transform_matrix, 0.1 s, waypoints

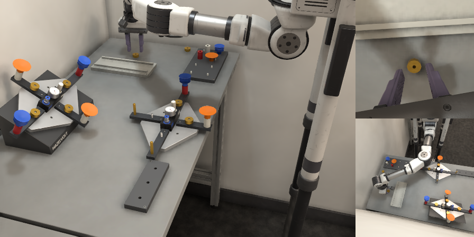R 820 -274 898, 0 0 -100, 99 17 0, 38. Base. Camera 214 1105 1573, 25 -79 -56, -96 -29 -1
matrix: -0.172 0.985 0.000 0.820 0.985 0.172 -0.004 -0.274 -0.004 -0.001 -1.000 0.898; gripper: 0.038
base: 0.000 0.000 0.000

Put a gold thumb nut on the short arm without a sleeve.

matrix: -0.164 0.987 0.001 0.818 0.986 0.164 -0.006 -0.272 -0.006 0.000 -1.000 0.878
